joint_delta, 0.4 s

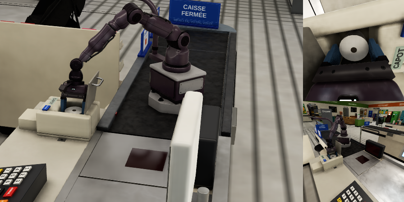R joints -6 55 -16 83 42 39 101, 517 -2 92, 19 20 -96, 71 -71 0, 75. Camera 1360 1662 987, -54 -73 -42, -82 58 4

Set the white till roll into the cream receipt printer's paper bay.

R501499502504502495496514
